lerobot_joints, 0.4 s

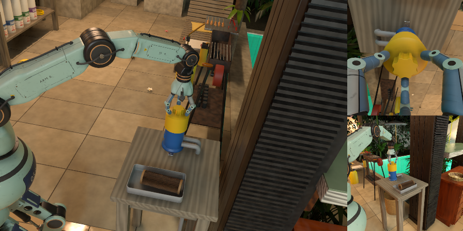R joints -17 50 49 -3 73 -122, 622 193 208, 0 0 -100, -76 65 0, 66, tips 0 -41 147, 36 21 146, -36 20 147. Torso joints 254. Camera 344 -848 953, 20 79 -59, 98 -15 12
{"j1.pos": -17.0, "j2.pos": 49.7, "j3.pos": 48.5, "j4.pos": -2.5, "j5.pos": 73.1, "j6.pos": -121.9, "grip.pos": 47, "thumb_x.pos": 0.0, "thumb_y.pos": -41.3, "thumb_z.pos": 146.6, "index_x.pos": 35.6, "index_y.pos": 20.8, "index_z.pos": 146.5, "middle_x.pos": -35.6, "middle_y.pos": 20.3, "middle_z.pos": 146.9, "t1.pos": 253.8}

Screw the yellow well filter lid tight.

{"j1.pos": -17.0, "j2.pos": 50.0, "j3.pos": 48.0, "j4.pos": -2.4, "j5.pos": 73.6, "j6.pos": -165.3, "grip.pos": 31, "thumb_x.pos": 0.0, "thumb_y.pos": -28.1, "thumb_z.pos": 146.6, "index_x.pos": 24.7, "index_y.pos": 14.2, "index_z.pos": 146.5, "middle_x.pos": -23.8, "middle_y.pos": 13.6, "middle_z.pos": 146.9, "t1.pos": 253.8}
